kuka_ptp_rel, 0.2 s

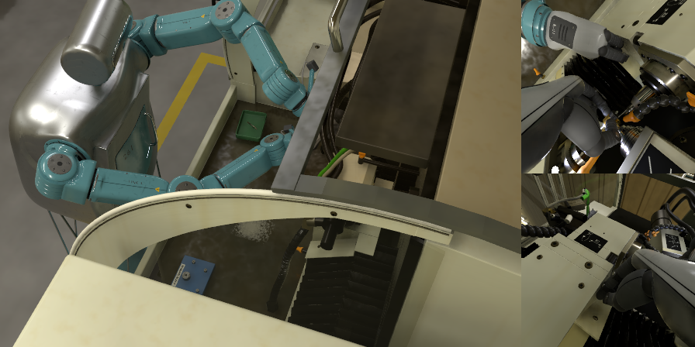R joints 77 -11 -74 48 -57 -37 114, 710 163 292, 86 37 -34, 31 14 94, 0, tips 6 44 122, 20 40 121, 3 57 128. L joints 123 9 -105 66 72 -62 -118, 723 60 405, 100 -4 0, 0 -3 100, 3, tips 18 -34 106, 18 -58 109, 7 -45 62. Torso joints 300. Base. Camera 810 -1056 1666, -17 58 -79, 96 29 0

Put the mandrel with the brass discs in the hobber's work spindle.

R: GRIP(0.2)
L: PTP_REL {A1 -1.08, A2 0.82, A3 1.09, A4 -1.84, A5 1.70, A6 2.61, A7 -6.66}
L: GRIP(0.0)
